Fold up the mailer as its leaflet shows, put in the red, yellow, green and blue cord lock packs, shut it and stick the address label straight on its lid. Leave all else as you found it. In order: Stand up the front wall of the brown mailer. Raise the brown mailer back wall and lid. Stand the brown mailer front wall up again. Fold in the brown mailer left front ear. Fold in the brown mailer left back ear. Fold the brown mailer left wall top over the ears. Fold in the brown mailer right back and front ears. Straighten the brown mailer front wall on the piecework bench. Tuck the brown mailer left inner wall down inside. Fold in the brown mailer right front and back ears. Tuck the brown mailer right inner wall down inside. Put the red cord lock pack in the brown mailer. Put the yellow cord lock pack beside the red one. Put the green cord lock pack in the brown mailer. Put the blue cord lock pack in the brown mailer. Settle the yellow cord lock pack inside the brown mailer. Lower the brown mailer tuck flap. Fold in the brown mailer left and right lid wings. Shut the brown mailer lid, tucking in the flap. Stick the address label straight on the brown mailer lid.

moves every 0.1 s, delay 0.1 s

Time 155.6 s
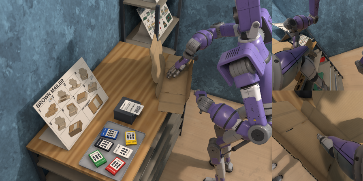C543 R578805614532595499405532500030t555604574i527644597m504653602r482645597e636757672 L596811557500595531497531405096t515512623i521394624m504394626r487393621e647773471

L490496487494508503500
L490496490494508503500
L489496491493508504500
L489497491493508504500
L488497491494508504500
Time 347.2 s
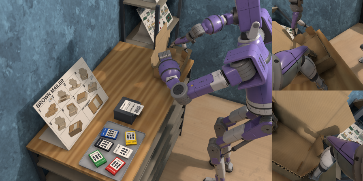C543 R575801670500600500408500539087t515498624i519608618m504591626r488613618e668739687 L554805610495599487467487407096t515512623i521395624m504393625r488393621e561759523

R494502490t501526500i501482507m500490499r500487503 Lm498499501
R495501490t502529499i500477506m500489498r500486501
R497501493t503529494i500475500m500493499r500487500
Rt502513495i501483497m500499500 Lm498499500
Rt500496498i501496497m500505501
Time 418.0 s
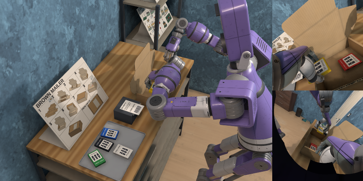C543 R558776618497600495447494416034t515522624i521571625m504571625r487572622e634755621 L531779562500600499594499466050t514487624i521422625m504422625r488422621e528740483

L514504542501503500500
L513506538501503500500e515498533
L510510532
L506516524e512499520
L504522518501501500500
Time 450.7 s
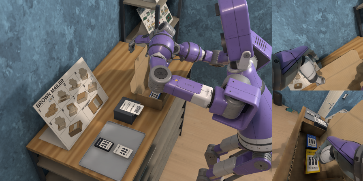C543 R539796589500600500423500436000t514550621i523548625m505550625r487551622e625768610 L508732576481598507590520462066t515494624i521413625m503413625r488412622e528706490

hold
Rt506524486m501491495
Rt506525485i497483491m501490495
R500500500t506524486
Rt506520489i498486493m503492496
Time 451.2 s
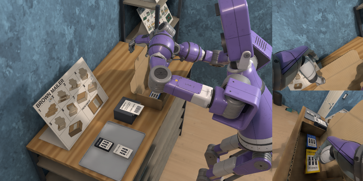C543 R539796589500600500423500436000t512551621i521547624m502549625r487550622e625768610 L508732576481598507590520462066t515494624i521413625m503413625r488412622e528706490

Rt506519490m503493496
Rt506520489m503492496
Rt507526484i499482490m502489494
Rt507527483i499481490m501488494
Rt508531479i498479488m500486492
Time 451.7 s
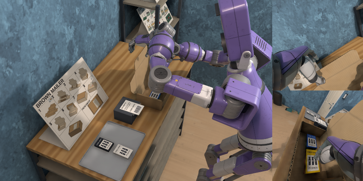C543 R539796589500600500423500436000t513550621i521547624m505552625r487550622e625768610 L508732576481598507590520462066t515494624i521413625m503413625r488412622e528706490

Rt507529481i498481489m501487493 L500501500
R498505500t507522487i498485492m503490495 L500505500
R496509500t507529481i497480489m501487493 L499511501500501500500
R496511499i497481489 L499514501
R498510499t506521488i498486493m502490495 L499513501501501500500
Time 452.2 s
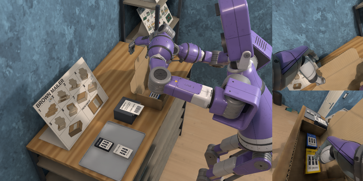C543 R538799589500600500423500436000t513553620i521546624m501550625r487550622e625769609 L507735576481598507590520461066t515494624i521413625m503413625r488412622e528708490

R500508500t505515492i498489494m503493496 L499513501
R500505500 L499513501500501500500e499504498
R501505500t506519488i498485492m502491495 L499513501
R501506499t507528481i497480489m502488494 L499512501500501500500
Rm502488494 L499509501
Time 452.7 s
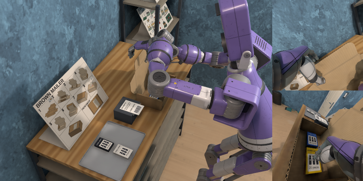C543 R537801589500600500423500436000t513554619i521546624m502550624r487550622e625770608 L507742577481598508589520460066t515494624i521413625m503413625r488412622e527711489

R501506500
R502506500500500499500t507526482
R502506499
hold
hold
Lt500498500i500503500m501502500r500502500
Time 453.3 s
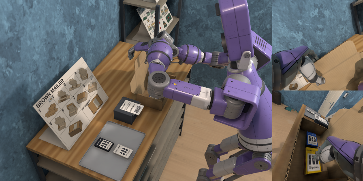C543 R537801589499600500423500436000t515555619i522546624m506550624r487550622e625770608 L507744577481598508589520460066t515494624i521413625m503413625r488412622e527713488

Lt500495500i500505500m501505500r500505500
Li500505500
Lt500495500i500505500m500505500r500505500
Lt500496500i500505500m500505500r500505500
Lt500496500i500505500m500505500r500505500
Lt500496500i500505500m500505500r500505500
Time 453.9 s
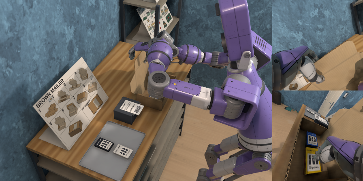C543 R537801589499600500423500436000t515555619i522546624m506550624r487550622e625770608 L507744577481598508589520460052t515487624i521421625m504420625r488419622e527712488

Lt500496500i500505500m500505500r500505500
Lt500496500i500505500m500504500r500505500
Lt500496500i500505500m500504500r500505500
Lt500496500i500505500m500504500r500505500
Lt500495500i500505500m500504500r500505500
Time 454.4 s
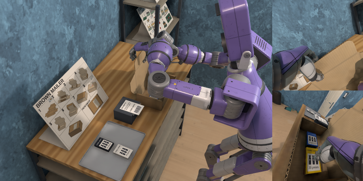C543 R537801589499600500423500436000t515555619i522546624m506550624r487550622e625770608 L507744577481598508589520460038t515481624i521429625m504427625r488427622e527712488

Lt500495500i500505500m500504500r500505500
Lt500495500i500505500m500504500r500506500
Lt500495500i500505500m500504500r500505500
Lt500495500i500505500m500504500r500506500
Lt500495500i500505500m500504500r500506500
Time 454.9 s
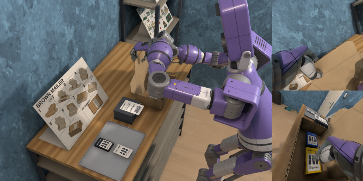C543 R537801589499600500423500436000t515555619i522546624m506550624r487550622e625770608 L507744577481598508589520460025t515475625i521436625m504433625r488435622e527712488

Lt500495500i500505500m500504500r500506500
Lt500495500i500505500m500504500r500506500
Lt500495500i500505500m500504500r500506500
Lt500495500i500506500m500504500r500506500
Lt500495500i500505500m500505500
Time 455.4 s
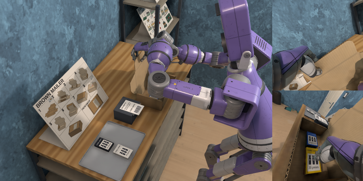C543 R537801589499600500423500436000t515555619i522546624m506550624r487550622e625770608 L507744577481598508589520460011t515467625i521444626m504440625r488445622e527712488

Lt500494500m500505500r500501499
Lt500499499m500505500
Lm500505500
Lt501483494i499511496m500503498r500503499
Lt504466485i498519491m500506495r500504498
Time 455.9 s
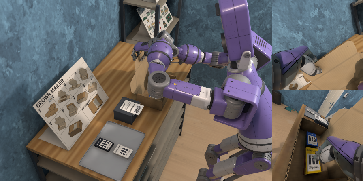C543 R537801589499600500423500436000t515555619i522546624m506550624r487550622e625770608 L507744577481598508589520460002t515465625i521448626m504448625r488447622e527712488

Lt506455475i497526486m500509494r501506497
Lt506458475m501510494
hold
Li497527485
hold
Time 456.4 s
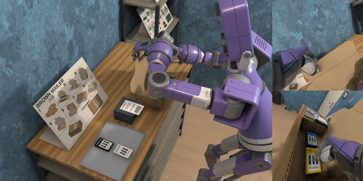C543 R537801589499600500423500436000t515555619i522546624m506550624r487550622e625770608 L507744577482598508589520460000t515460624i521449626m505448624r488448621e527713488

L499499501
hold
L499499501
hold
hold
L501499500502500505500
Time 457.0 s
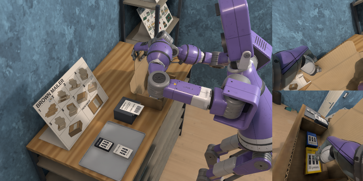C543 R537801589499600500423500436000t515555619i522546624m506550624r487550622e625770608 L506744577482598508589520460000t516460624i521449626m506448624r488448621e527713488

L502500500504500510500
L502501499506500512500
L503501499506500514500
L504502498506500515500
L505503498507499515500e499503497
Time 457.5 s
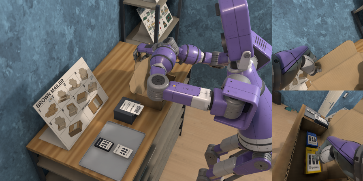C543 R537801589499600500423500436000t515555619i522546624m506550624r487550622e625770608 L507744577463591516583541462000t515461624i521449626m506448624r488448621e526714486

L505503498507499515500
L505504498507500515500
L506504497507500515500
L507505497507500515500
L506505497507499516500e501507505
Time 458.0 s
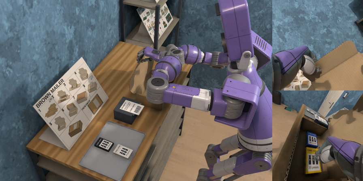C543 R537801589499600500423500436000t515555619i522546624m506550624r487550622e625770608 L510745576440575527568566468000t515461624i521449626m506448624r488448621e526718485

L506506497507499516500
L506506497506499514500
L506506497506500513500
L503504498504500508500
hold
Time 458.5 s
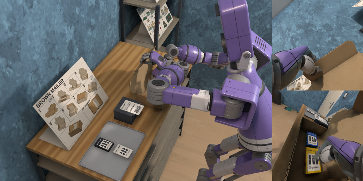C543 R537801589499600500423500436000t515555619i522546624m506550624r487550622e625770608 L514746574424555535550584477000t515461624i521449626m506448624r488448622e526722487

hold
L502504499502499506500e501509502
L504507498504500510500e503519503
L505509498504500510500
L504510498504499509500e504519503
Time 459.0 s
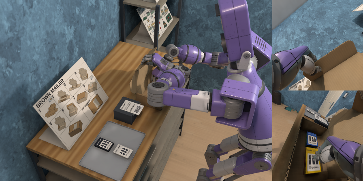C543 R537801589499600500423500436000t515555619i522546624m506550624r487550622e625770609 L515747573419546537542589481000t516460624i521449626m506448624r488447622e527727488

L503512498504499509500t507460476r501507497
L503513499504500508500e504519501
L502514499503500507500
L502515499502500506500e505519500
L501514500502500506500i497528484
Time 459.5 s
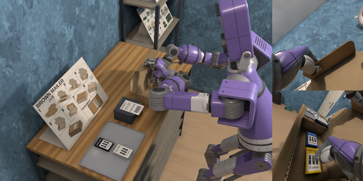C543 R537801589499600500423500436000t515555619i522546624m506550624r487550622e625770608 L517751572413529539527596488000t516460624i521449626m507448624r488448622e529735489

L500514500503500506500e505518500
L499515501503500505500
L498514501502500504500e505516500
L498511501
L499508501499500500500
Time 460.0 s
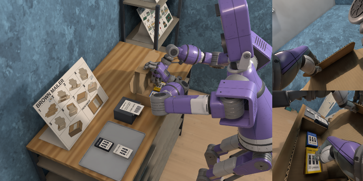C543 R537801589499600500423500436000t515555619i522546624m506550624r487550622e625770609 L517755572410517540516598493000t516460624i521449626m507448624r488448621e531743489

hold
hold
L499504501t503478491i498515494m499506498r500503499
L500501501t499500500i500501500m500501500r500501500e501505496
L501497500t500501500i501499500m500499500r500499500
R502505499 L503494498t501501500i501499500m501498500r500498500e500505494
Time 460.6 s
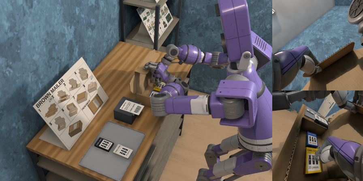C543 R537801589499600500423500436000t515555619i522546624m506550624r487550622e625770609 L517755572410516540515599493000t515461624i519448626m506448624r488448621e532745489

R502500499 L506493496t501501500i501497500m501498500r500498500e501508492
R502493500 L509492493t500502500i501493501m500497500r500497500e501510490
R504481501 L511490489t500508499i501486499m499491500r500491500e501510488
R506471502499501500500 L513489485500500499500t499513500i500480498m499485501r500489500e501512486
R508466505496504500500 L514489483502501495500t499516500i500479496m498483501r500485500e502513484
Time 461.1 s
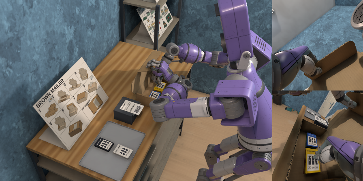C543 R538799589500600500423500436000t515555619i522547624m506550625r487550622e625769610 L521751570410518540516598492005t516464625i521445627m507444624r488444622e532749484

R508466507494507499500 L513490482503502491500t499517500i500482499m498482501r500482499e503514482
R505480505496506499500 L508494488502502494500t500517500i500486501m499481500r500480500
R502494502 Lt500515500i500488501m499484500r500484500
Lm499492500r500490500
L499500501
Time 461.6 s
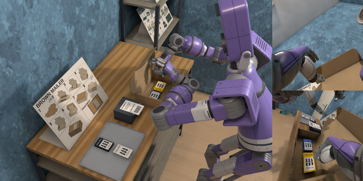C543 R541784591500600494418497443000t515555619i522547624m506550625r487550622e627765613 L527746562413525543525597494063t515491625i521414625m505413625r488414622e533754477

R500499500499500500500t505525482i497480488r500501500 L499500499500500499500
R503494503496504500500t503510493i498492495m499498497r499510502 L497501493502501494500e502508488
R506489508494507500500t500476505i500518503m498521502r499523502 L493503486504503489500e504515476
R507487511493509500500t500457507i500539503m499535502r499533500 L492504482504504487500e505515470
R507487512492509499500t500449507i501536503m500531502r501524499 L492503481504504487500e506513469
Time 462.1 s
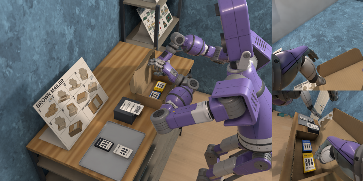C543 R542782592500599489415494447000t514555618i522548623m504553624r486562624e629765614 L525747559417531546533594497071t515496624i521410625m504410625r488410621e534757472

R507490514492510499500t502459504i499530501 L491503481505504487500
R507492517491511499500i499511498m500509499r501507499 L490504482505504487500
R506492518490511500500i499506499 L490503484504504487500
R507493520490512500500 L491502484504504486500
R508494520491512499500i500501500 L491502483504503486500
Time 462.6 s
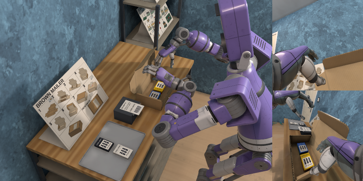C543 R546776600497596473407488467069t515504625i521588626m504588626r487589622e635764616 L521749550431546555556583501071t515496624i521410625m504410625r488410621e535759456

R508493520491511499500 L491503482504503487500e500490471
R508492521490512499500 L490504482504504487500
R508493521490512499500 L489503484504504487500
R507493520490512500500 L488504485504504487500
R505494519491512500500 L487505487504503487500
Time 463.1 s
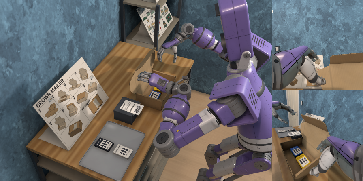C543 R550772610491590458402485489070t515504625i521589626m504589626r487589622e643763616 L517751541447557563574567502071t515496624i521410625m504410625r488410621e536754440

R503495519491512499500 L486505488504503487500
R500496518490511499500 L485505490504504488500
R498496517490512499500 L484505491504504487500e504483478
R496496516490512500500 L485505492504503487500
R495496517490512500500 L485505492504503487500
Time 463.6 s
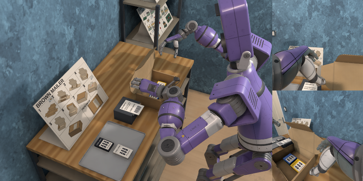C543 R551768620481581445402486514070t515504625i521589626m504589626r487589622e646763616 L510754535466562571588547500071t515496624i521410625m504410625r488410621e539746426

R495497516490512499500 L485506492504504488500
R496497516490512499500 L484506493504504488500
R496497516490512500500 L484507494504503487500
R494497514491512500500 L484507498504503487500
R491497511490513499500 L484507501504504487500
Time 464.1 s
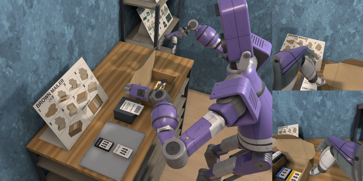C543 R548765629466568435409494541070t515504625i521589626m504589626r487589622e645763616 L502757531489562578598522497071t515496624i521410625m504410625r488410621e542740419

R486496507490513499500 L486507506504504487500
R482495503490513500500 L486507511504503488500e491496510
R479496498491511500500 L489507516504503489500
R478499493492510500500 L492506519503503491500
R480501487494507500500 L496507521502502493500
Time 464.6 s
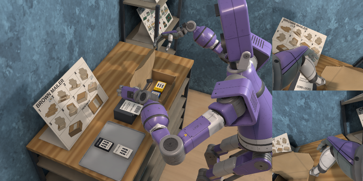C543 R539763632451556433421505561070t515504625i521589626m504589626r487590622e641765615 L495761536509555583600498490071t515496624i521410625m504410625r488410621e538738422

R483503482497504500500 L501508523501501496500
R486505479499502500500 L505507524
R488505478 L508506522
R493504486 L505504513500499500500
hold
